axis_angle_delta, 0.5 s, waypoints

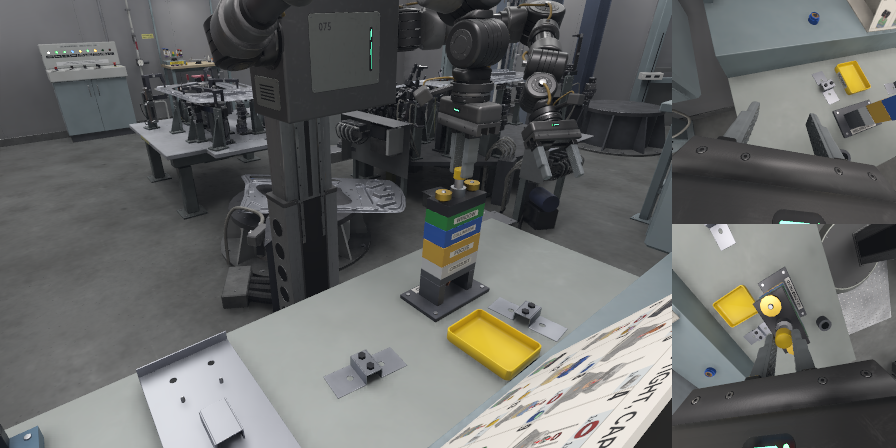R 533 -73 284, 0 0 -100, -96 29 0, 22. L 582 235 218, 62 -36 -70, -50 -86 0, 66. Base. Camera 953 -681 528, -71 54 -45, 61 79 -2

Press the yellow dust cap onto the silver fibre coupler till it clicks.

right position: 0.0 0.0 -1.2; rotation: 0.60 -0.79 0.07 0.1; gripper: 1.3
left position: 0.0 0.0 0.0; rotation: 0.05 -0.12 -0.99 0.1
base: 0.0 0.0 0.0
